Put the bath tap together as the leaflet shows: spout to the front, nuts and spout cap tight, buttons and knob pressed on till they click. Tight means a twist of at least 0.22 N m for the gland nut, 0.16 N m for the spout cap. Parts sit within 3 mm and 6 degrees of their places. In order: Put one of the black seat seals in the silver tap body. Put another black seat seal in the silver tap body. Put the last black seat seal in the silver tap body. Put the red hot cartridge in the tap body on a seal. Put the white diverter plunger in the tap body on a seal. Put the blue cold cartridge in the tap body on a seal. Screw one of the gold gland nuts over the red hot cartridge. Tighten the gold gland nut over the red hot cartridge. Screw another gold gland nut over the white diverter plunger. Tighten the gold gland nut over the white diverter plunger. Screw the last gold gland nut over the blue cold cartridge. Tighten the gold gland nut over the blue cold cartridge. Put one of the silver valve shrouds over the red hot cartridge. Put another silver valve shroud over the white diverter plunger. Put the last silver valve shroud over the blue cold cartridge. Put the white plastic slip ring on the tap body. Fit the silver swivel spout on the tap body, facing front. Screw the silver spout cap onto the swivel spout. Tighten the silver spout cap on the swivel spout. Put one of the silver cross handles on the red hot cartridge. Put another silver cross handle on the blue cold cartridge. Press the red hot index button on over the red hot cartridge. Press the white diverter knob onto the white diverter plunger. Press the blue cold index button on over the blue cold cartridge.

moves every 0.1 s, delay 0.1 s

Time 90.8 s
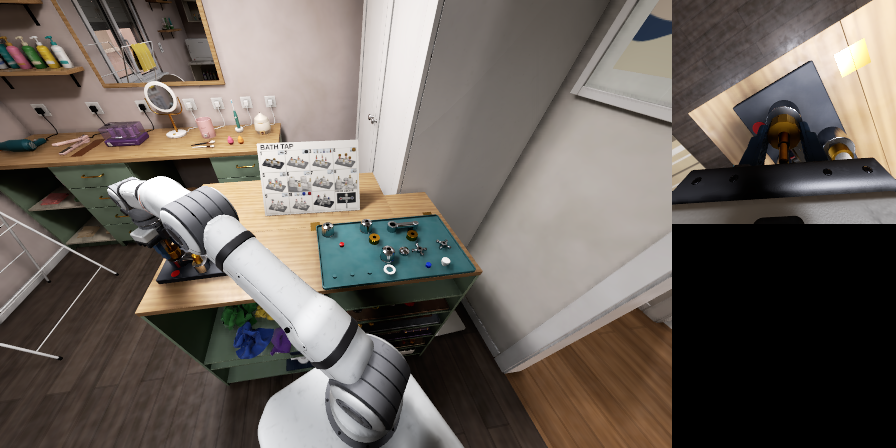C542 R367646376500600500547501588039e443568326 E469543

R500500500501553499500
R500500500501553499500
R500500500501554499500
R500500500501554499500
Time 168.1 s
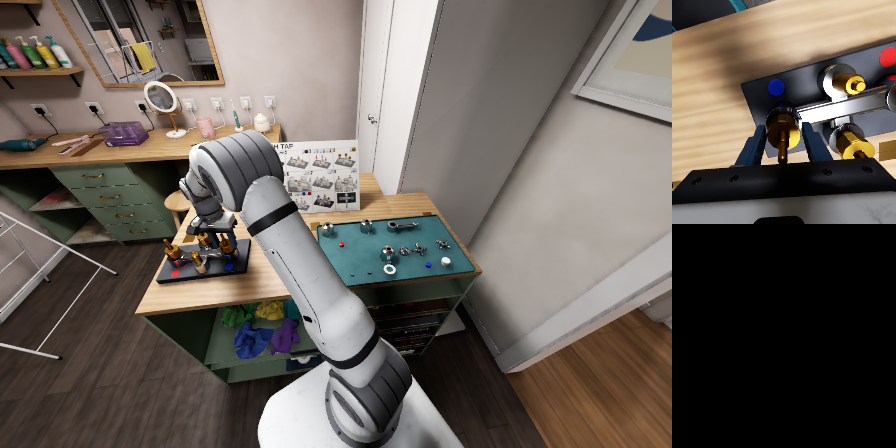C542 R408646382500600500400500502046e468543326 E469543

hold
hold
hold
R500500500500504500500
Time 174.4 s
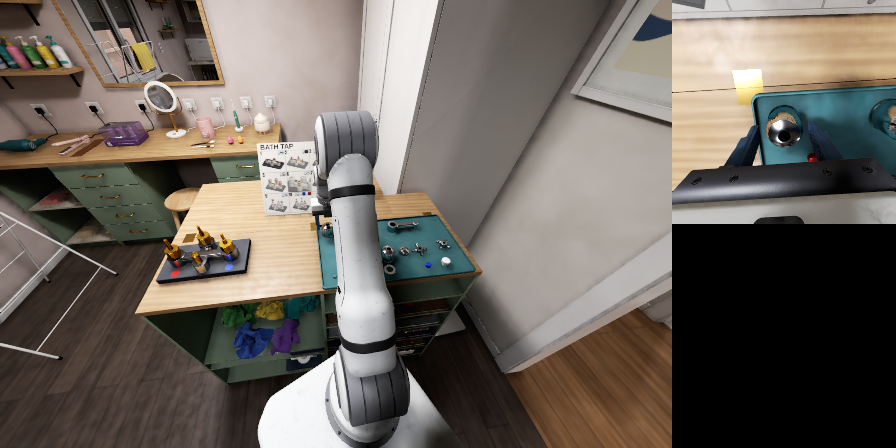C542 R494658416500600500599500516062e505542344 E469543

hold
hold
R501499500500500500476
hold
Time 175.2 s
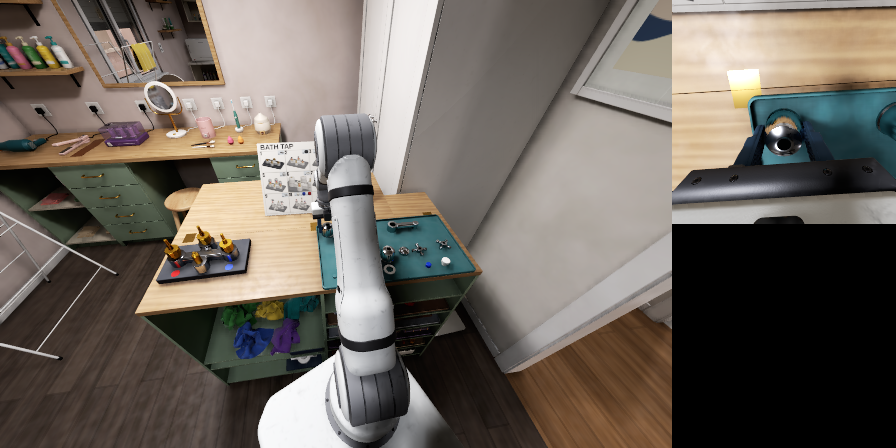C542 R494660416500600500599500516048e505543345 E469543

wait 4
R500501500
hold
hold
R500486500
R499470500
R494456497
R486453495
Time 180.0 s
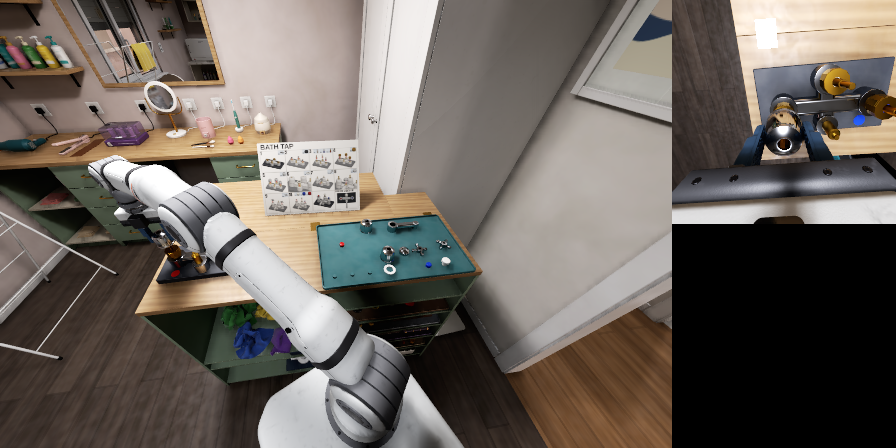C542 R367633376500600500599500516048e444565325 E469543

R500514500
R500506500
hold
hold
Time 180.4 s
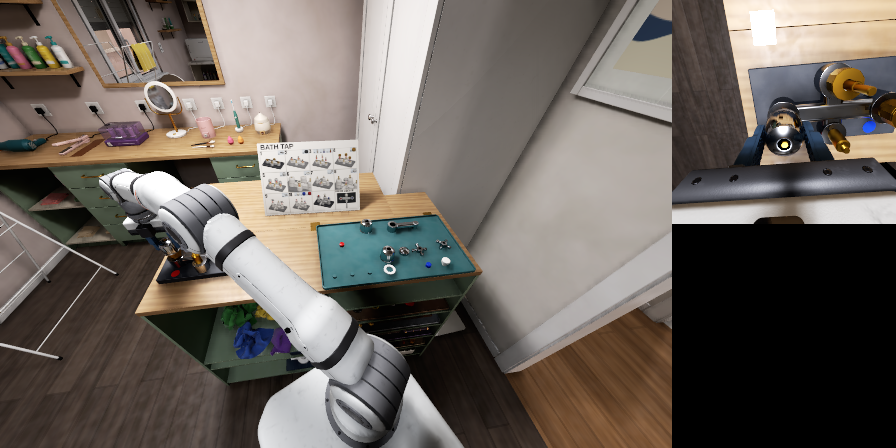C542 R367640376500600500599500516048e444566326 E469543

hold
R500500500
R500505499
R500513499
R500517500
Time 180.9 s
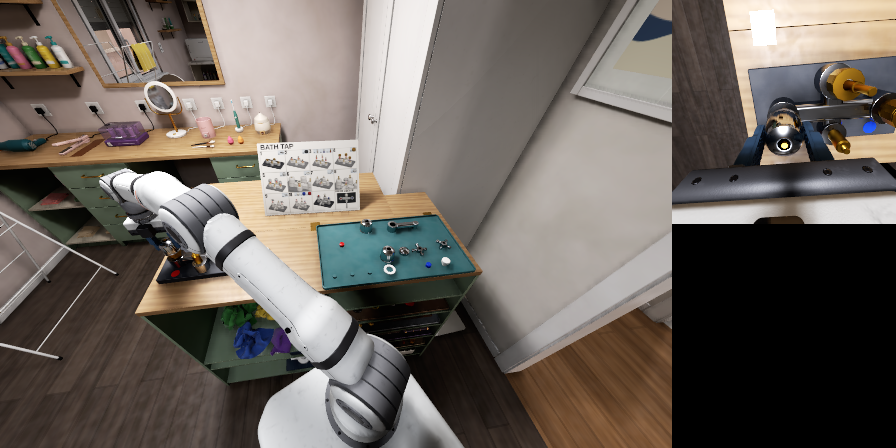C542 R367641375500600500599500515048e443567326 E469543

R500514500
R500508500
R500503500
hold
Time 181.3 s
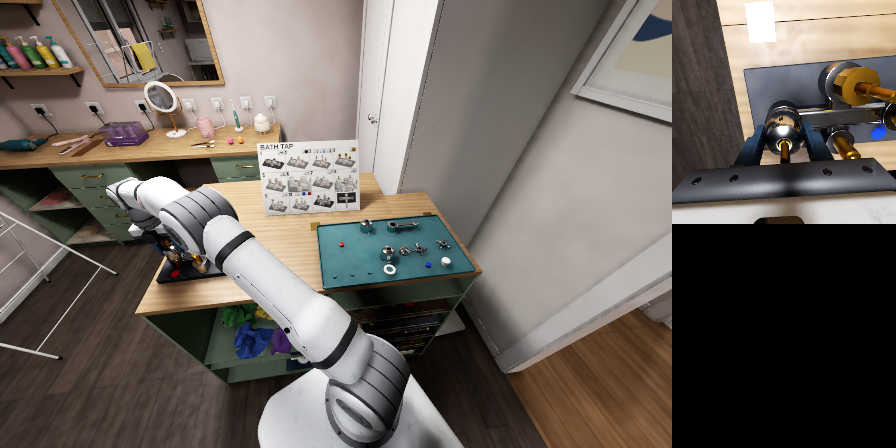C542 R367647376500600500599500515048e443568326 E469543

hold
R501500500500500500514
R501500500500500500512
hold
hold
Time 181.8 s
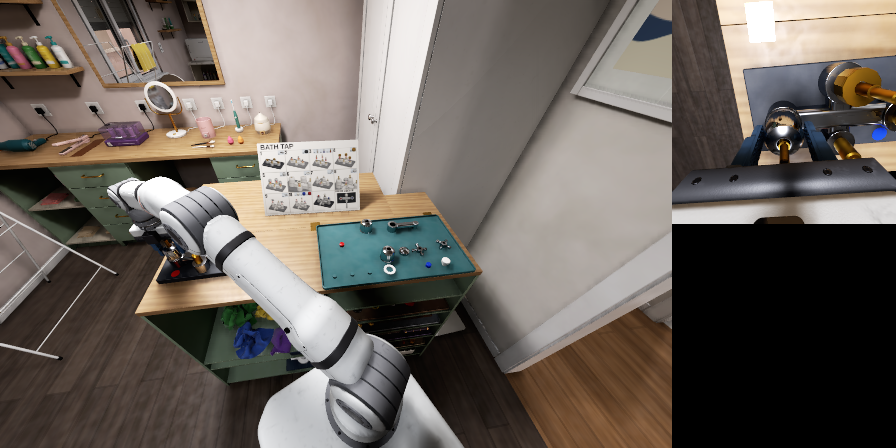C542 R367647376500600500599500516061e443568326 E469543

hold
hold
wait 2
R500484500
R500468500
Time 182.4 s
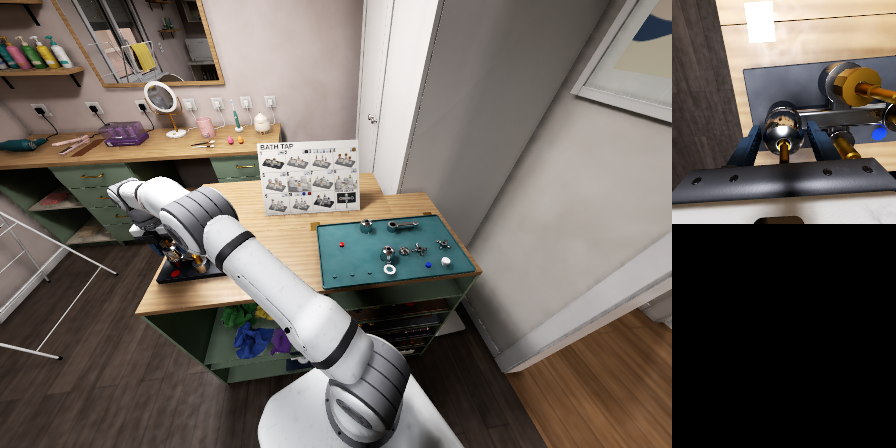C542 R367646376500600500599500516060e443568326 E469543

R501454500
R506450501500500500505
R521458506
R537471510
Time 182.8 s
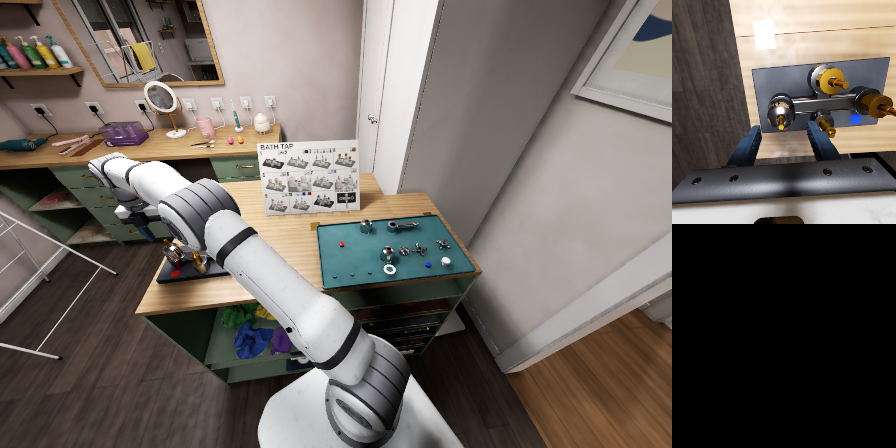C542 R371625377500600500599500516060e448560325 E469543

R548488513
R552502514500500500497
R554508514
R554508514
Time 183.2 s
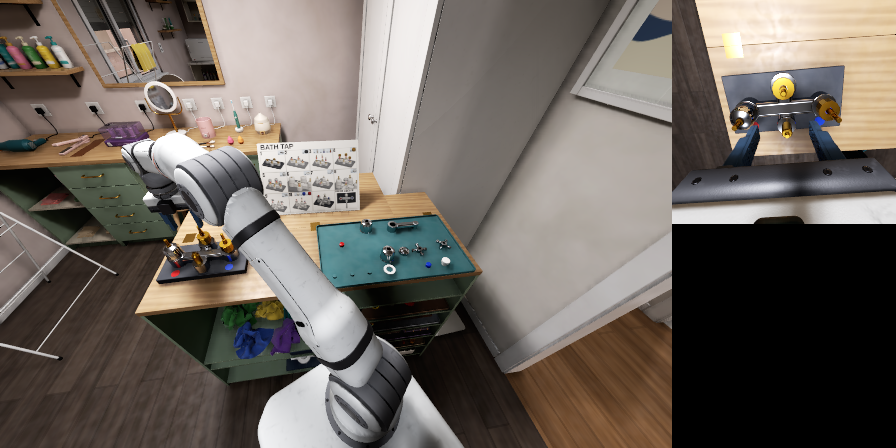C542 R393624383500600500599500516062e463546324 E469543

R553508514
R553508514
R554508514
R554507514
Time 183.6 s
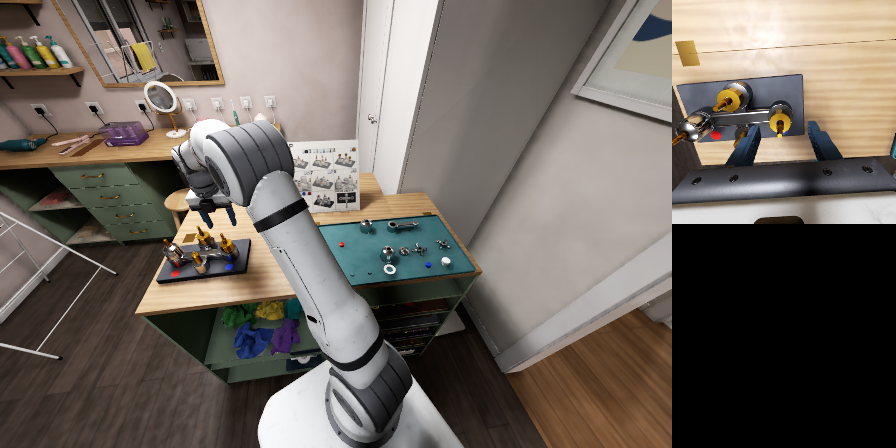C542 R416628389500600500599500516062e475538324 E469543

R553508515
R553508515
R553508514
R553508514
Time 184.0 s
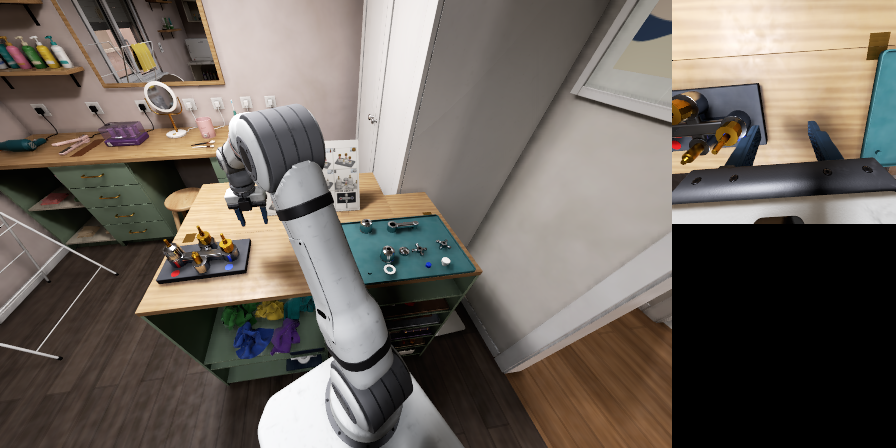C542 R439631395500600501599500516062e486534324 E469543

R553508514
R553508515499500500500
R553508514
R553508514
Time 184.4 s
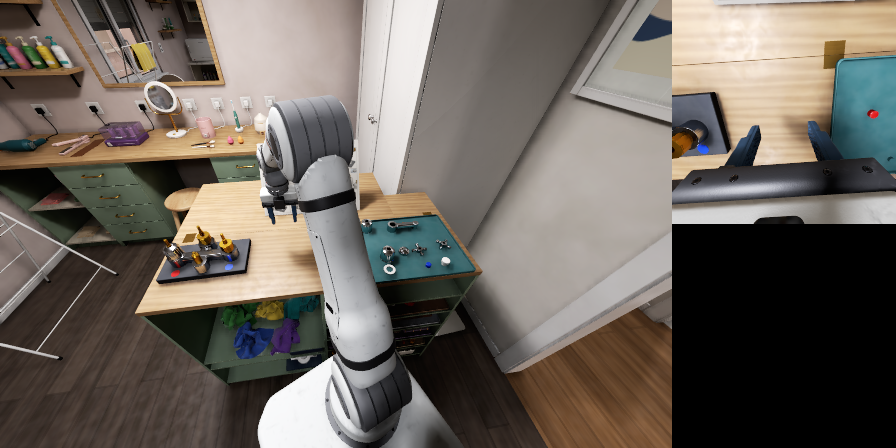C542 R460635401499600500599501516062e493532326 E469543

R553508514
R553508514
R553508515
R553508515
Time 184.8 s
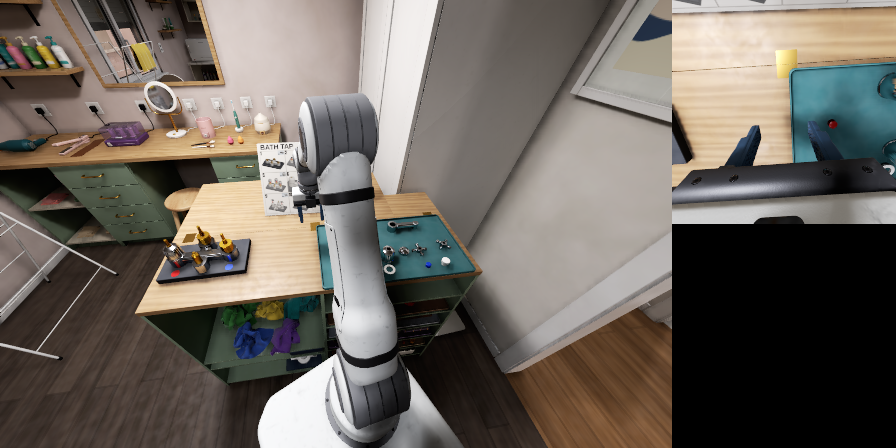C542 R483638407499600500599501516062e502532329 E469543

R553509514
R553509515
R553508515
R552508514
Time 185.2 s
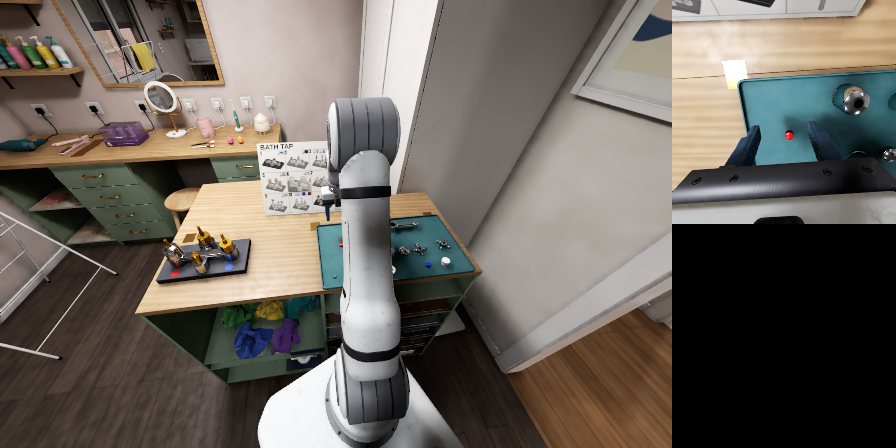C542 R509642414500600500599500516062e513535336 E469543

R549507513
R544507513
R536507510
R527508507
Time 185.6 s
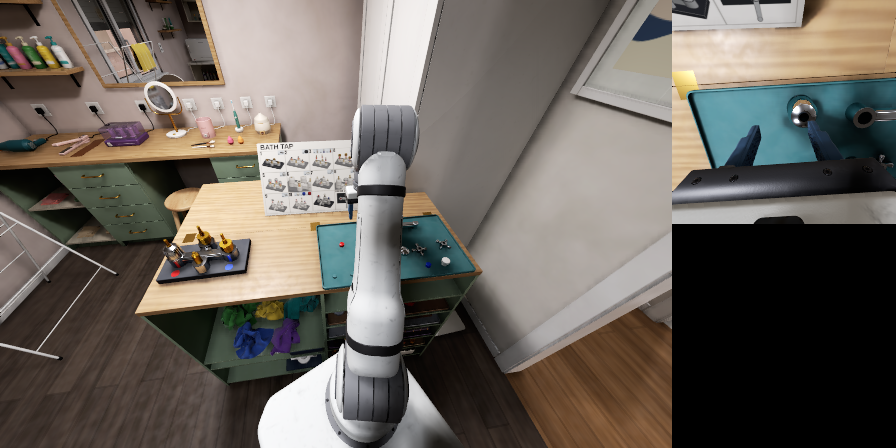C542 R529646420500600500599500516062e521539340 E469543

R515508504
R505509502
hold
hold
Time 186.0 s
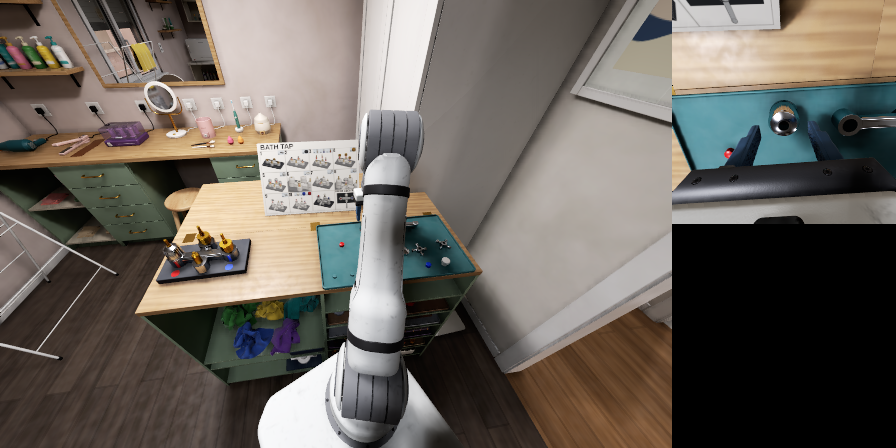C542 R533649421500600500599500516062e524541343 E469543

R500500499
hold
R500502500
R500512500
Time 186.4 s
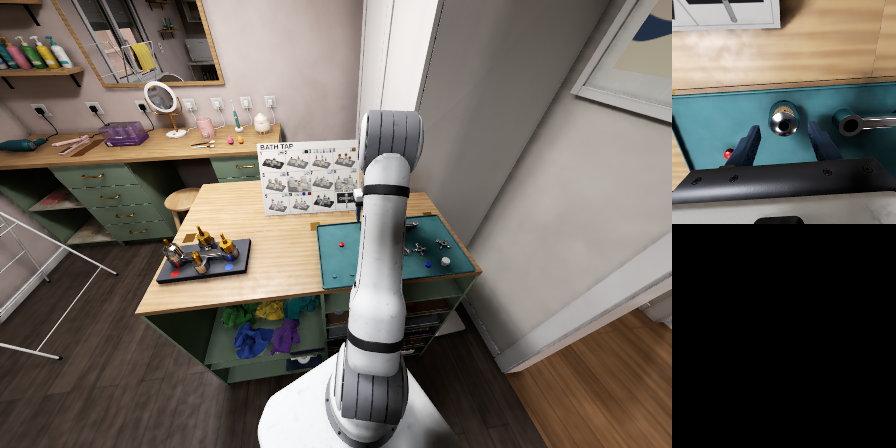C542 R533650421500600500599500516062e523541343 E469543

R500523500
R500526500
R500521500
R500512499
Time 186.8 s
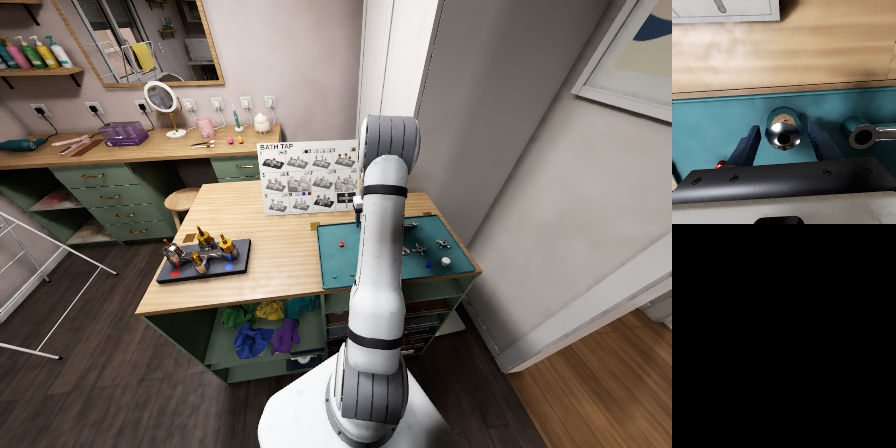C542 R533659421500600500599500516062e524545347 E469543

hold
hold
R500499500500500500477
R500500500
hold
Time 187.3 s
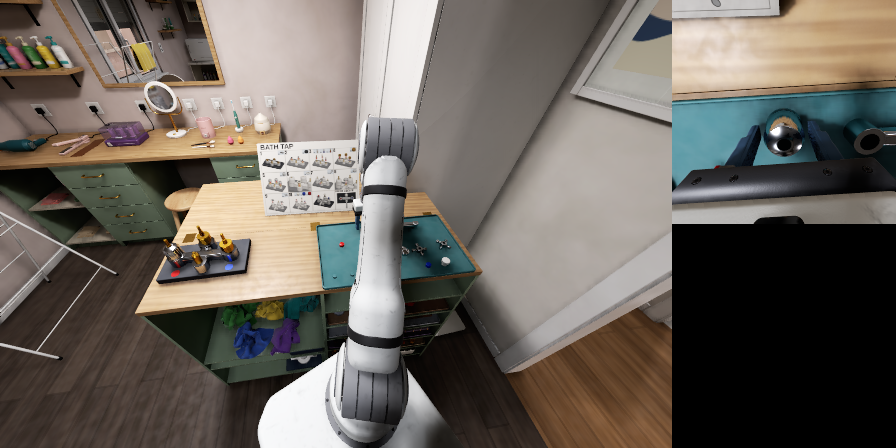C542 R533660421500600500599500516061e524545348 E469543

hold
hold
hold
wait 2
R491491498
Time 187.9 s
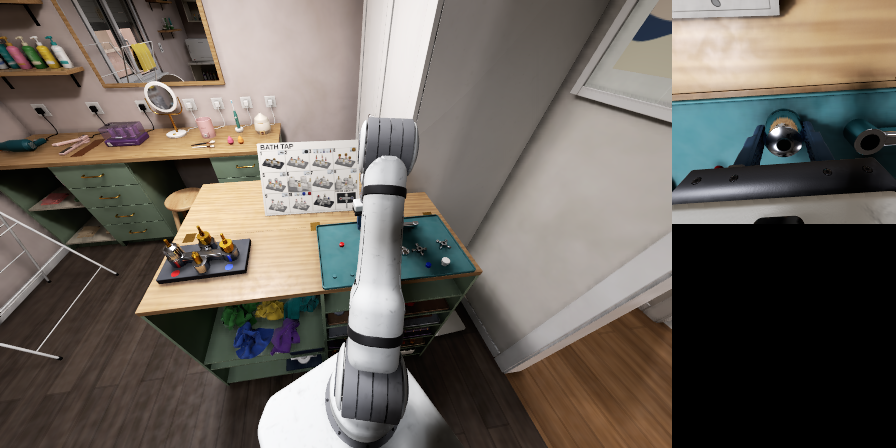C542 R533660421500600500599500516048e524545348 E469543

R479484495
R464482492
R453485491
R448486490
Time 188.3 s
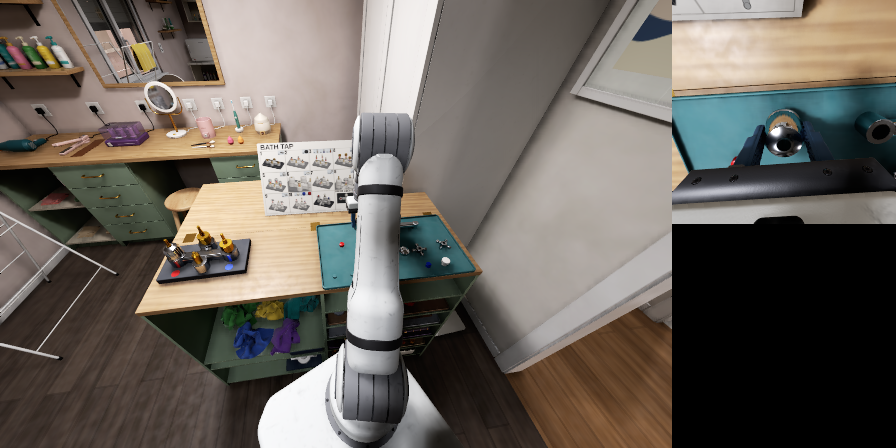C542 R521654418501600500599499515048e517540343 E469543

R447486489
R448487488
R448487489
R448487490
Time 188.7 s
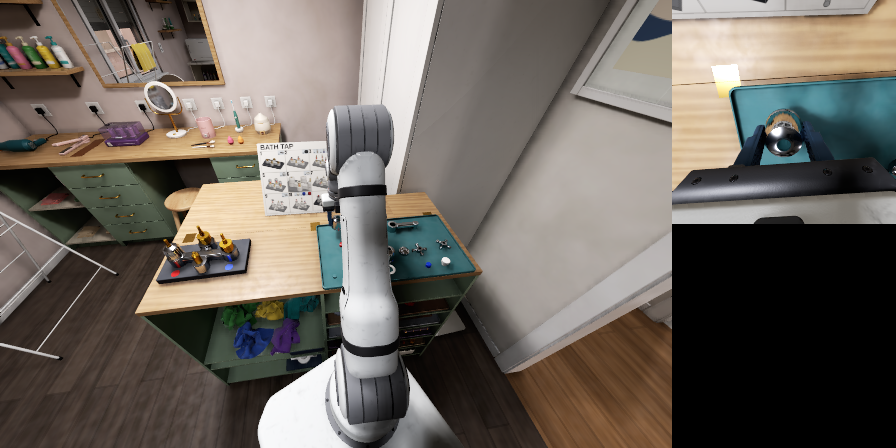C542 R501649414501600500599499516048e509537338 E469543

R448486490
R448486490
R448487489
R448487489
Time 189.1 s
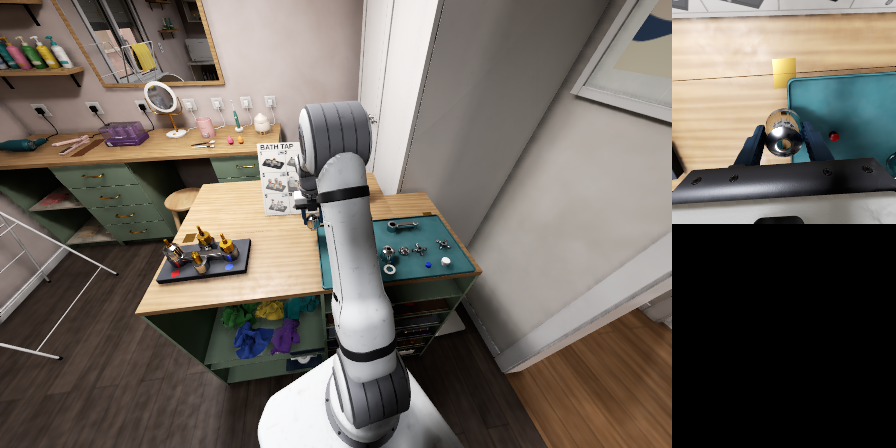C542 R478644410501600500599500515048e500536334 E469543

R448487490
R448487489
R447487489
R447487490
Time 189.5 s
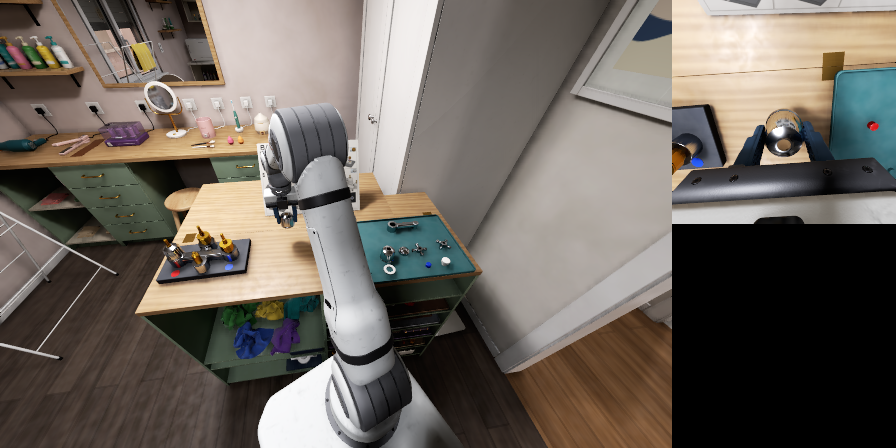C542 R452637404500600500599500516048e488536331 E469543

R448487490
R448487489
R448487489500500500500
R448486490
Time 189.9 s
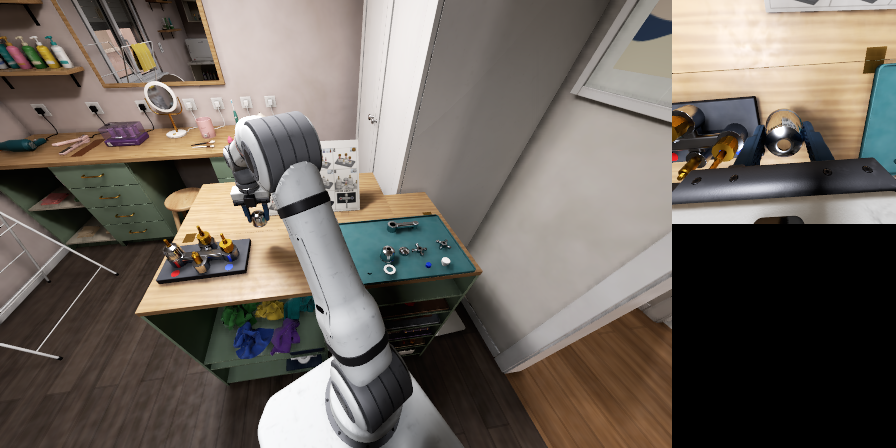C542 R429632400500600500599500516048e478540330 E469543

R448487490
R447487489
R448487489
R452488491
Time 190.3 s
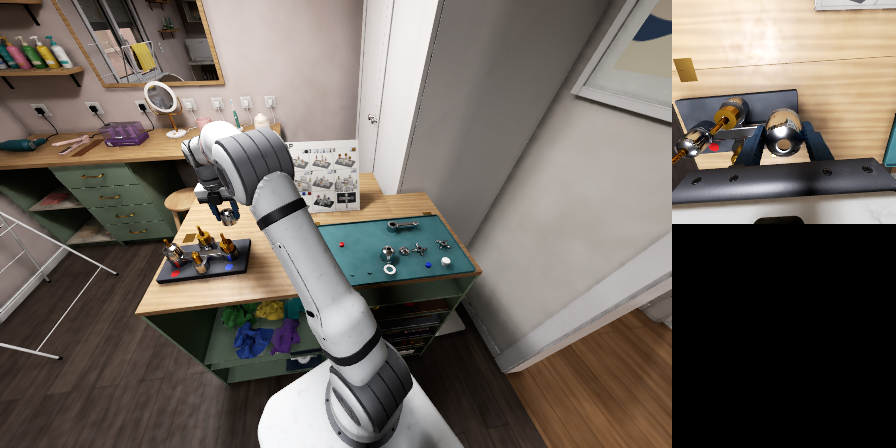C542 R409626396501600500599500516048e469545330 E469543

R457490492
R465493493
R473497494
R485502497
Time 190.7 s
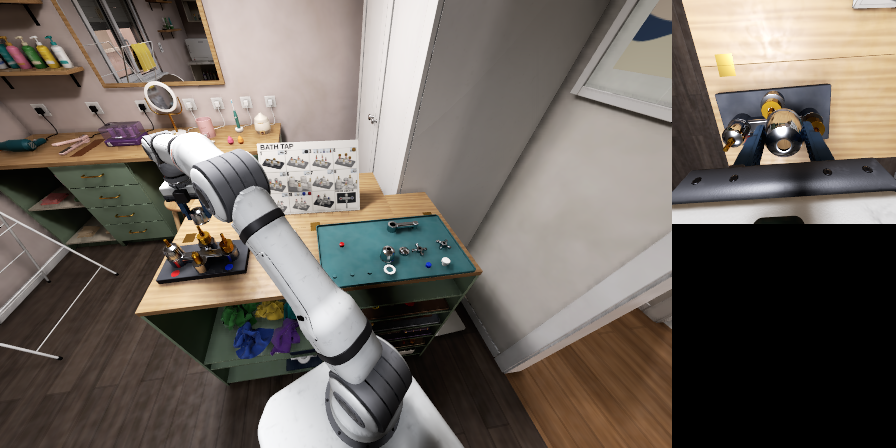C542 R389622392500600499599500516048e457555331 E469543

R494506499501500500500
R500505500
hold
hold
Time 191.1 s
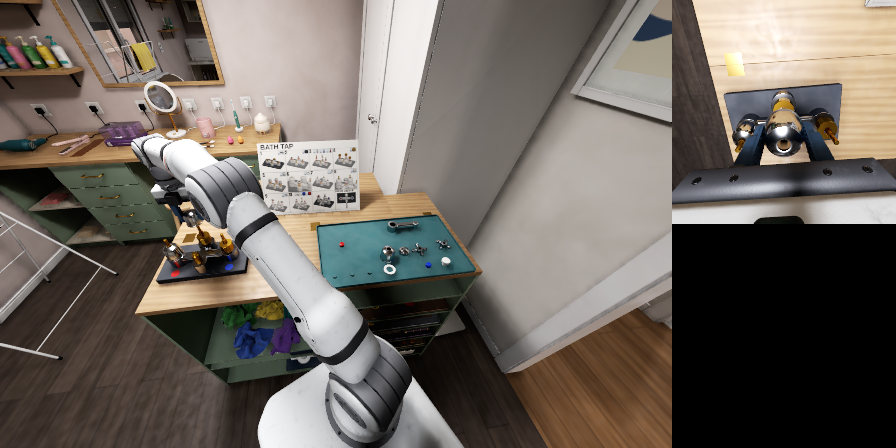C542 R386624391500600500599500516048e456556331 E469543

R500499500
R500501500
R500513500
R500525500
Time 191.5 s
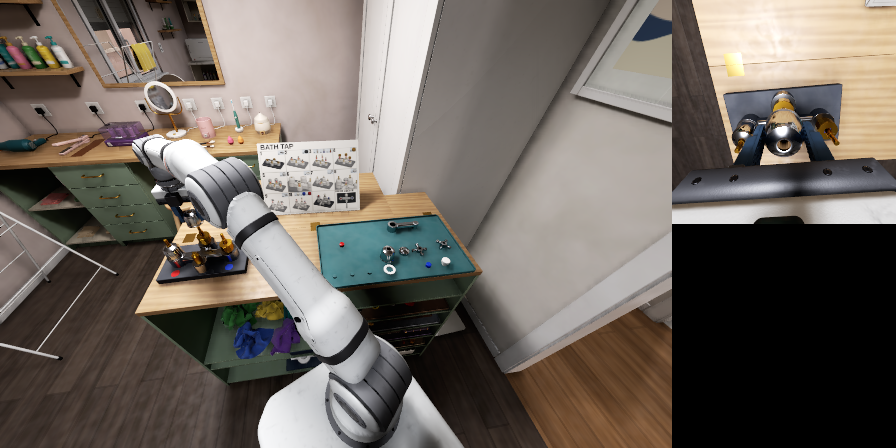C542 R386626391500600500599500515048e456557331 E469543

R500531500
R500530499
R501522499
R500513500
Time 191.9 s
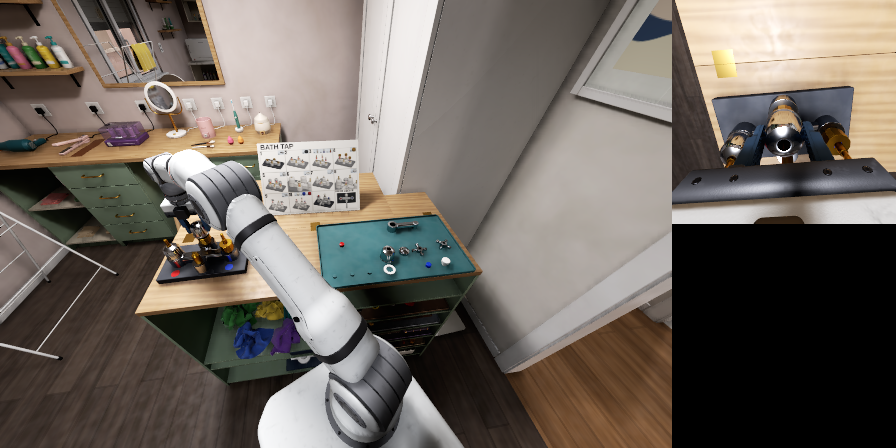C542 R386638391501600500599499515048e455559332 E469543

R501506500
hold
hold
R500499500
R500501500
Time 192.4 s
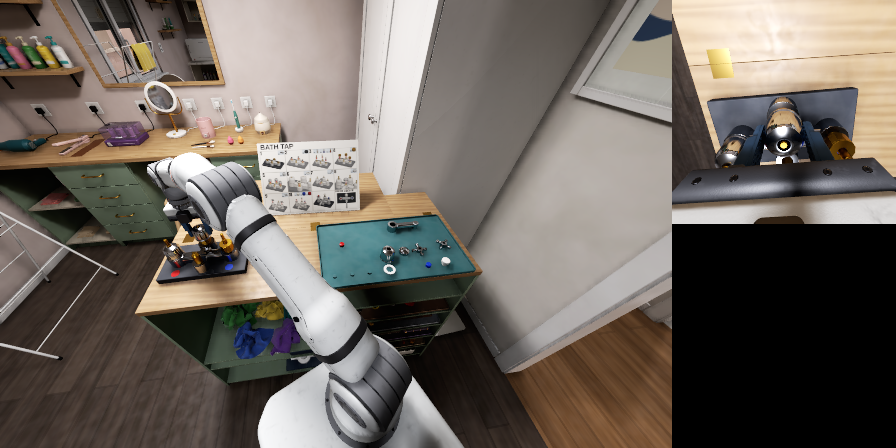C542 R386640391500600500599500515048e454559332 E469543

R500509500
R500516500
R500516500
R500511499
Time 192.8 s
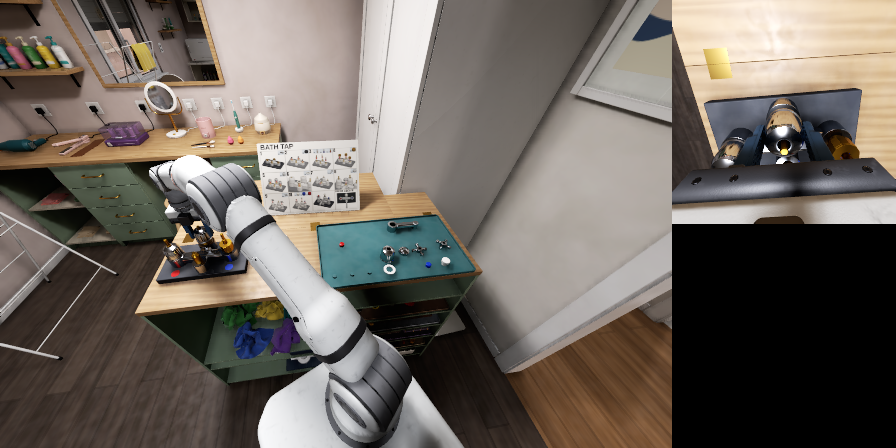C542 R386645391501600500599499515048e453561333 E469543

R500505499
hold
hold
hold
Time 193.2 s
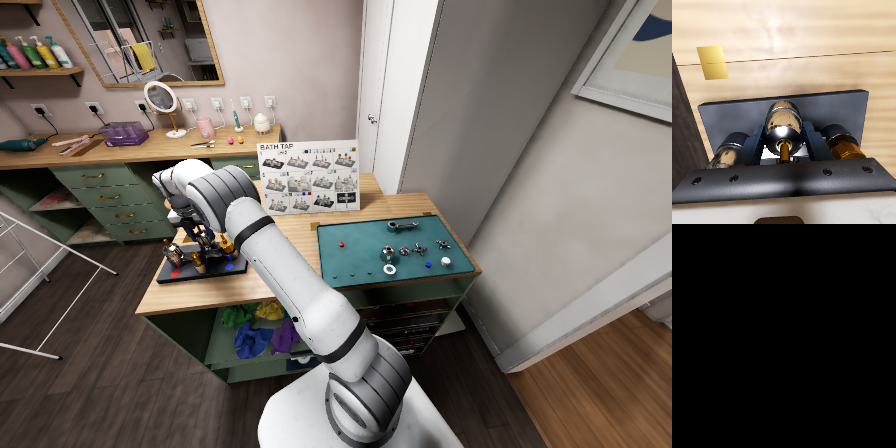C542 R386647391500600500599500515048e453561333 E469543

R500500500500500500514
R500500500500500500512
hold
hold
hold
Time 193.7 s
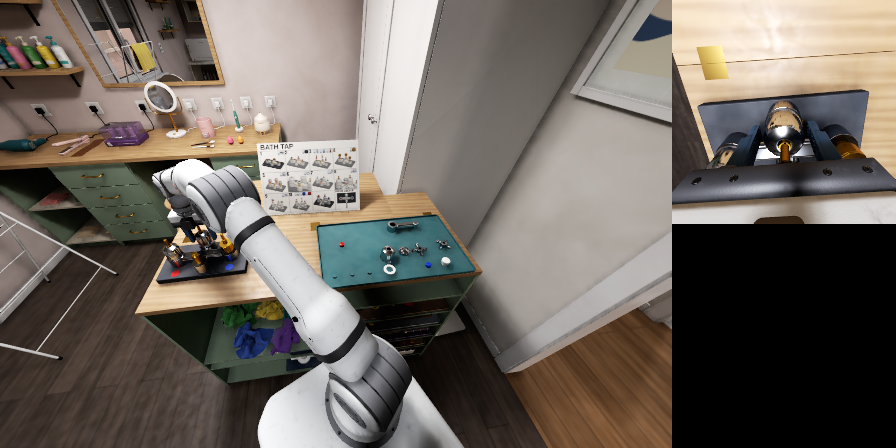C542 R386647391500600500599500515060e453562333 E469543

hold
R500484500
R501467500
R505454500
R512453499500500500505
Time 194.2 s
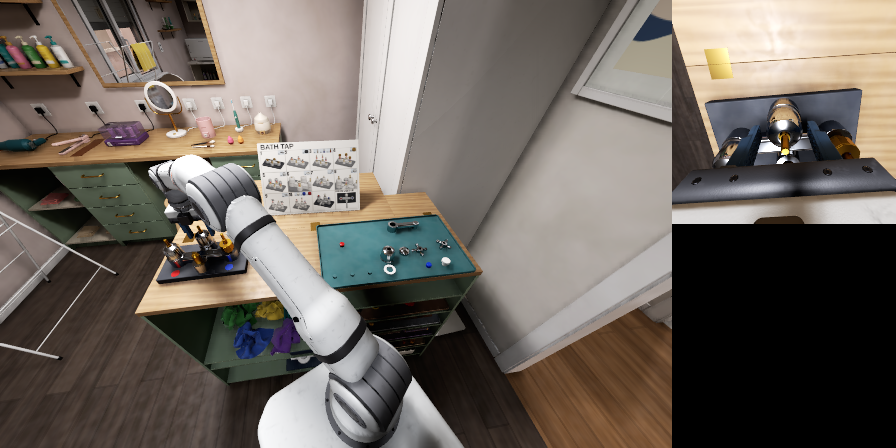C542 R386638391500600500599500515060e455558331 E469543

R528465499
R545482498
R553496498499500500497
R555504497
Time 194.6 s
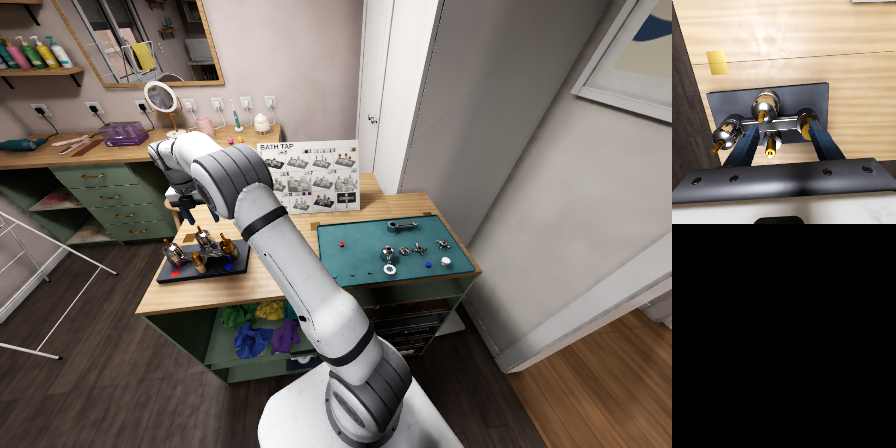C542 R400625391500600500599500515065e467544327 E469543

R555507497
R556507497
R556507497
R555507498
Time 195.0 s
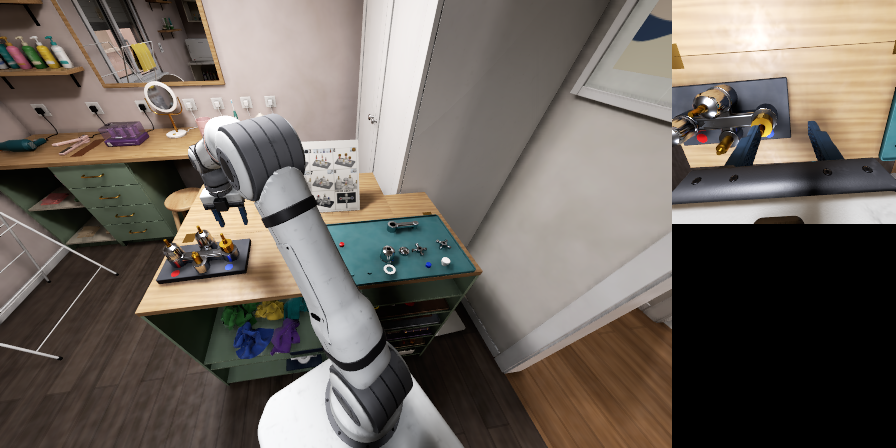C542 R422628390500600500599500516062e478536324 E469543

R555507498
R555508497
R555508497
R555507498
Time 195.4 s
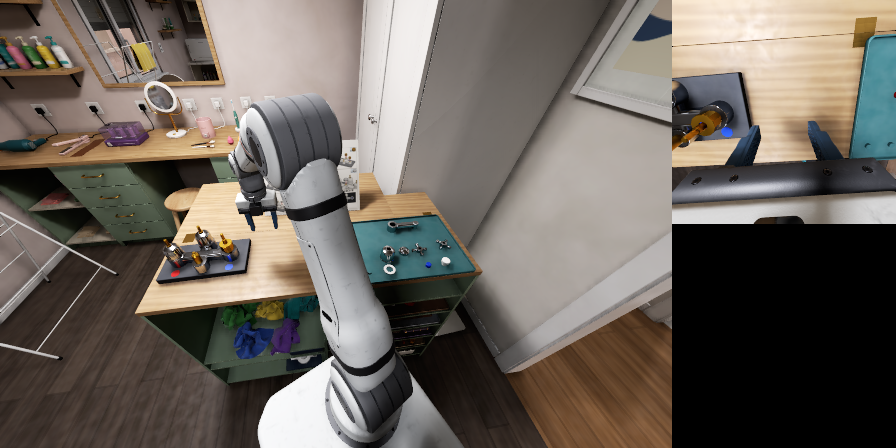C542 R449632388500600500599500515062e493528318 E469543

R555507498
R555507497
R555507497500500500500
R555508497
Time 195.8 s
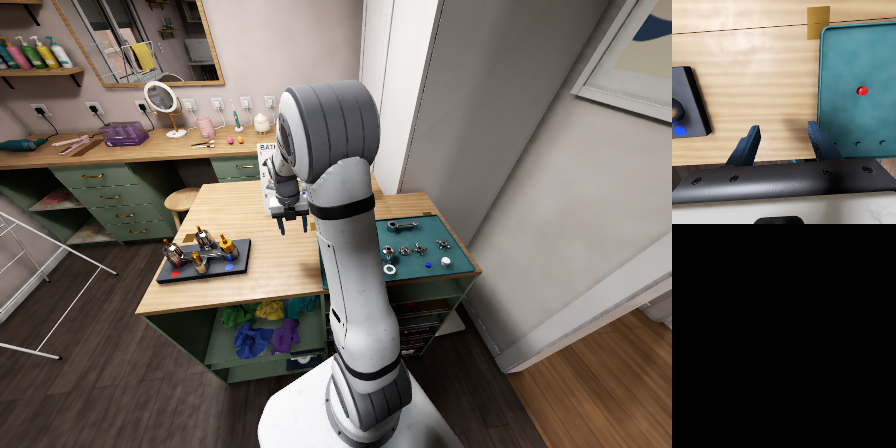C542 R470635388500600500599500515062e500526316 E469543

R555508498
R554507498
R555507498
R555508498
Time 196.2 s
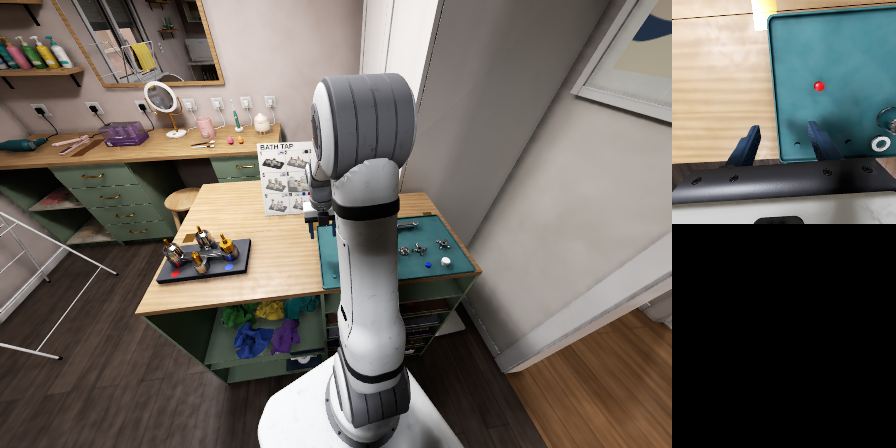C542 R497639386499600500599501516062e511524313 E469543

R555508498
R555508498
R555508498
R554508499
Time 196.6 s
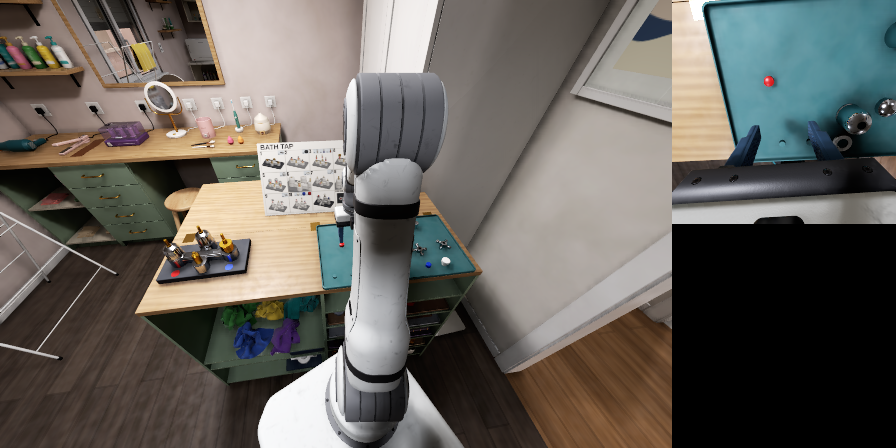C542 R518642385500600500599500516062e517524314 E469543

R550507499
R546506499
R537506499
R528508500500500500500
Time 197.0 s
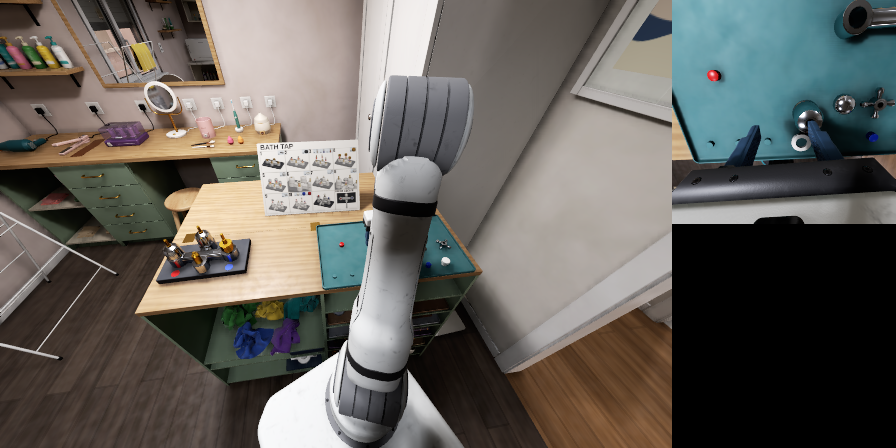C542 R542646384500600500599500515062e526525317 E469543

R515509500
R506508500
R501505500
hold
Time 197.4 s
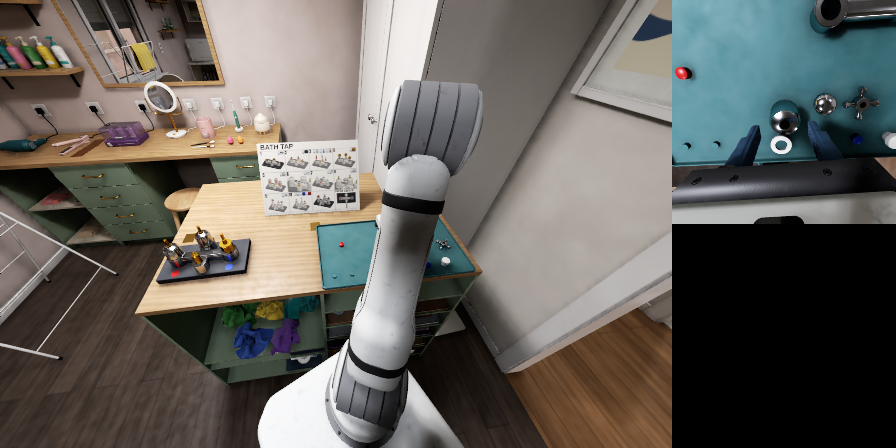C542 R548649384500600500599500516062e529527319 E469543

hold
hold
R500513500
R500525500
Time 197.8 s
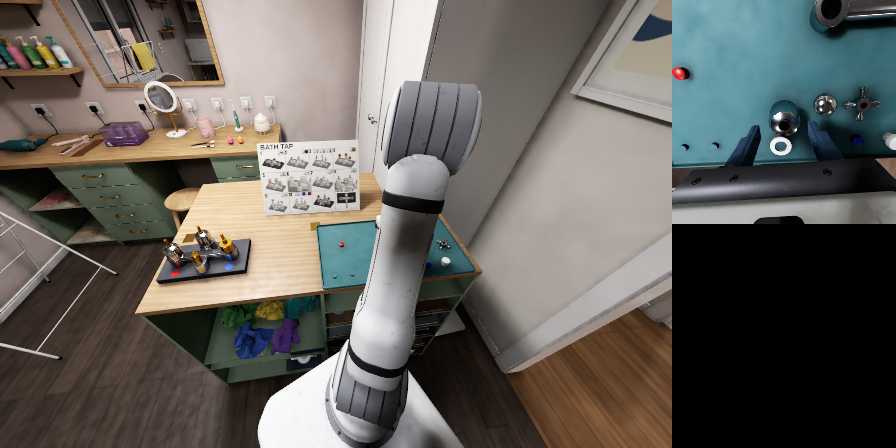C542 R548651384500600500599500516062e529527321 E469543

R501527501
R500521500
R500512499
hold
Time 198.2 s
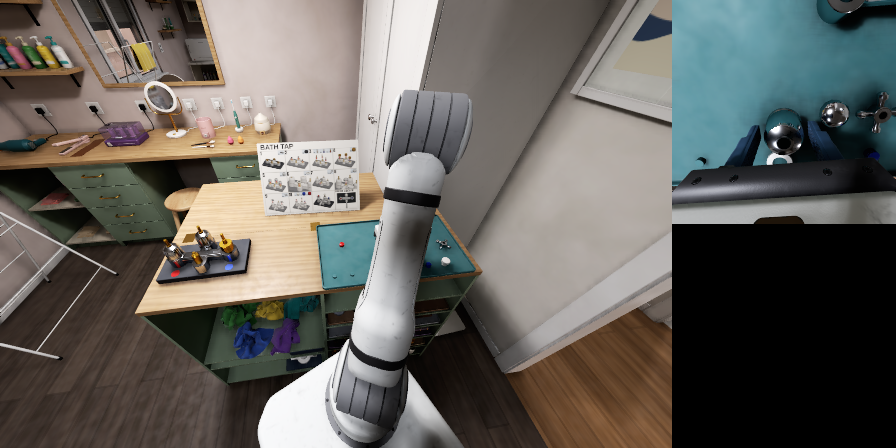C542 R548661384500600500599500515062e531531327 E469543

hold
R500499500500500500477
hold
hold
hold
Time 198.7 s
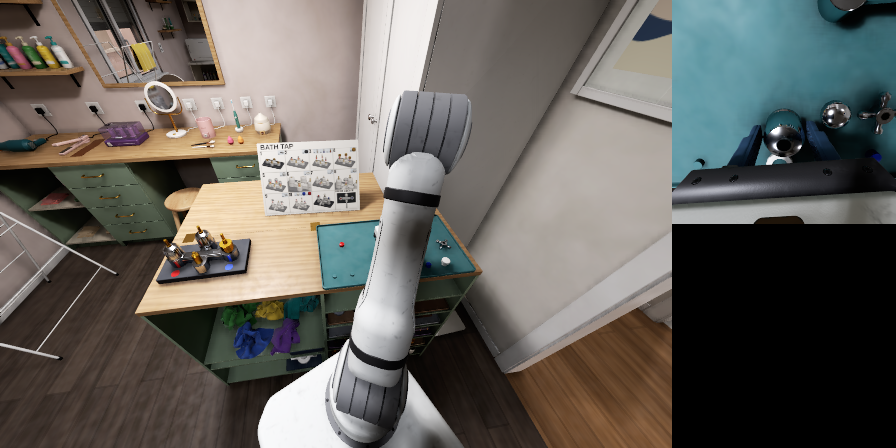C542 R548661384500600500599500515053e531531327 E469543

hold
hold
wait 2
R490491500
R478483500
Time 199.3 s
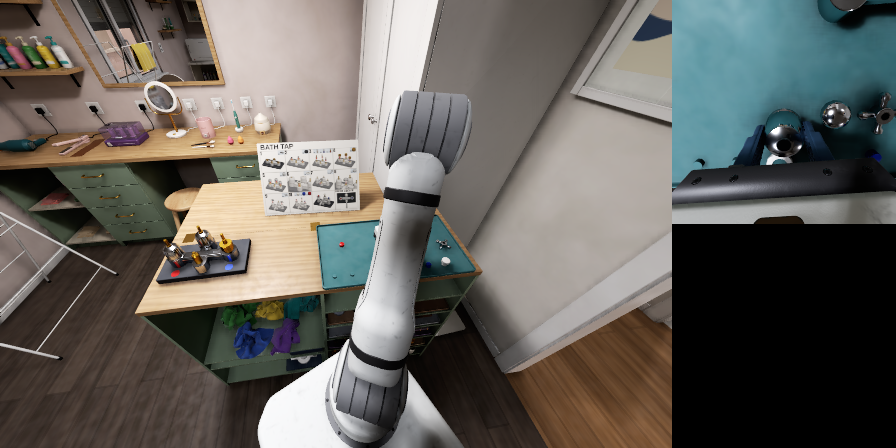C542 R548660384500600500599500515048e531531327 E469543

R463482499
R452485498
R447485499500500500500
R446485499
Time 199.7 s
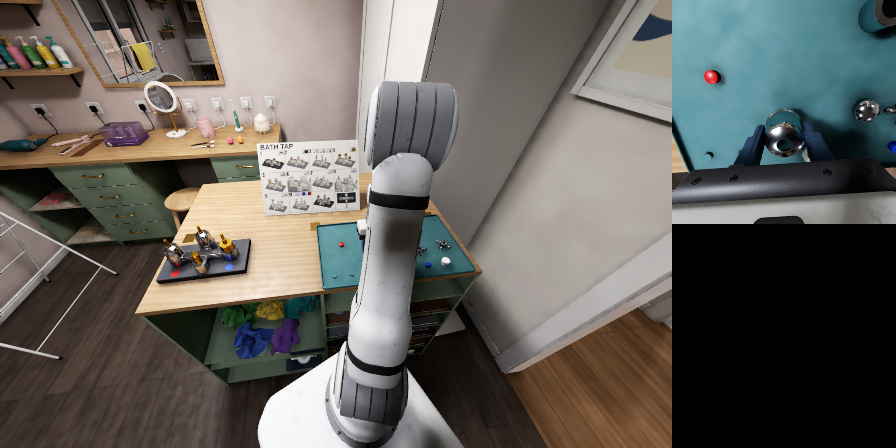C542 R528652384501600500599499515048e520526320 E469543

R446486499
R446486499
R446485499
R446485499
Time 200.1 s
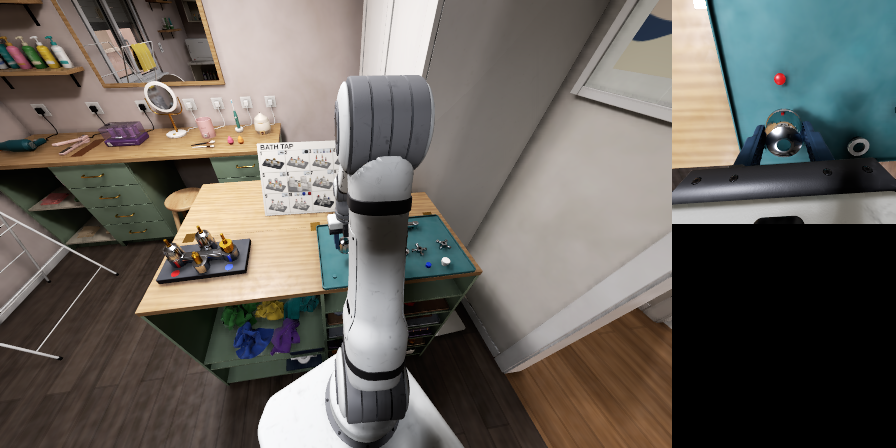C542 R504646384501600500599499515048e512524315 E469543

R446486499
R445486499
R445486500
R446485500500500500500
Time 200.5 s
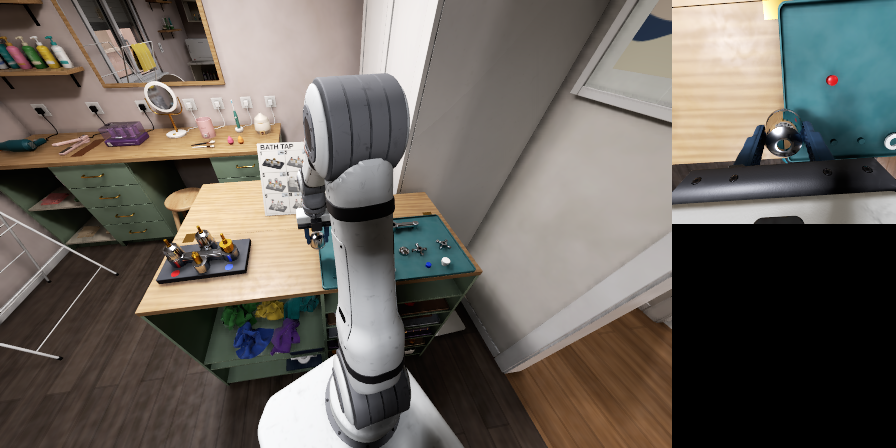C542 R480640383500600500599500515048e504524313 E469543

R446485500
R445486499
R445486499
R446486500
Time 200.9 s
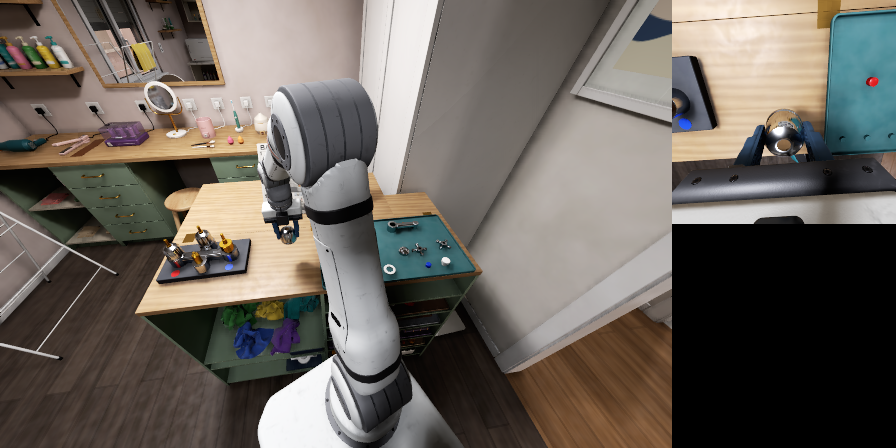C542 R459634383501600500599499515048e498525314 E469543

R446486500
R445486500
R445486499
R447486499
